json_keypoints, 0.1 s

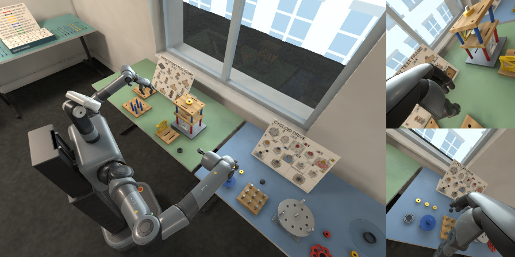R 538 -360 305, 0 0 -100, 100 0 0, 96, tips 17 -13 122, 29 106 123, 6 107 125, -18 107 121. L 469 460 223, 1 0 -100, -97 23 -1, 33, tips 17 -22 124, 26 -72 125, 6 -72 124, -13 -40 67. Base. Camera 140 -670 1207, 35 52 -78, 85 -52 3
{"right": {"points": [538.5, -360.0, 424.7, 480.5, -359.9, 304.8, 596.5, -359.9, 304.7], "thumb": [16.9, -12.6, 122.0], "index": [29.1, 106.0, 123.5], "middle": [5.6, 106.9, 124.6], "ring": [-18.0, 106.8, 121.1]}, "left": {"points": [468.2, 460.8, 343.2, 442.9, 466.5, 223.0, 494.8, 454.0, 223.4], "thumb": [16.7, -21.9, 123.8], "index": [25.8, -71.7, 124.9], "middle": [5.6, -71.8, 124.2], "ring": [-13.1, -40.0, 67.0]}, "base": [0.0, 0.0, 0.000]}

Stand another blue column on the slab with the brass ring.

{"right": {"points": [538.7, -360.0, 424.6, 480.7, -360.0, 304.6, 596.7, -360.0, 304.6]}, "left": {"points": [440.4, 502.6, 328.1, 414.7, 509.3, 208.1, 466.3, 496.5, 208.1], "thumb": [16.8, -22.1, 124.1], "index": [25.6, -72.0, 124.2], "middle": [5.6, -72.0, 124.2], "ring": [-13.1, -40.0, 67.1]}, "base": [0.0, 0.1, 0.000]}
